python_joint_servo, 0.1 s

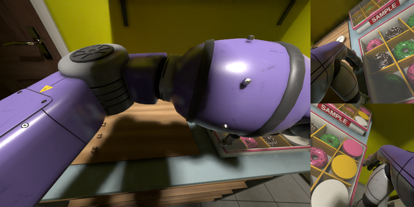R joints 115 112 -73 117 -91 56 -166, 410 -483 50, 0 1 -100, 100 -9 0, 91, tips 13 -4 124, 22 102 126, 4 102 125, -13 102 122. L joints 135 -18 -86 97 65 -111 116, 392 -201 53, -1 3 -100, -99 -14 0, 61, tips 8 -10 124, 20 -86 125, 6 -85 125, -10 -41 64. Torso joints 233. Base. Camera 221 -6 323, 76 -5 -65, -7 -100 0
right.servo_j([2.009, 1.952, -1.272, 2.045, -1.592, 0.981, -2.900])
right.gripper.move(0.091)
right.move_thumb(0.013, -0.004, 0.124)
right.move_index(0.022, 0.102, 0.126)
right.move_middle(0.004, 0.102, 0.125)
right.move_ring(-0.013, 0.102, 0.122)
left.servo_j([2.359, -0.322, -1.495, 1.687, 1.141, -1.945, 2.032])
left.gripper.move(0.061)
left.move_thumb(0.008, -0.010, 0.124)
left.move_index(0.020, -0.086, 0.125)
left.move_middle(0.006, -0.085, 0.125)
left.move_ring(-0.010, -0.041, 0.064)
torso.move(0.233)
base.move(0.000, 0.000, 0.000)

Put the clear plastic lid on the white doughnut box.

right.servo_j([2.006, 1.950, -1.276, 2.054, -1.587, 0.975, -2.899])
right.gripper.move(0.089)
right.move_thumb(0.023, -0.004, 0.125)
right.move_index(0.026, 0.100, 0.126)
right.move_ring(-0.013, 0.101, 0.122)
left.servo_j([2.357, -0.324, -1.497, 1.688, 1.132, -1.933, 2.032])
left.gripper.move(0.060)
left.move_thumb(0.015, -0.010, 0.124)
left.move_index(0.024, -0.084, 0.125)
left.move_middle(0.006, -0.084, 0.125)
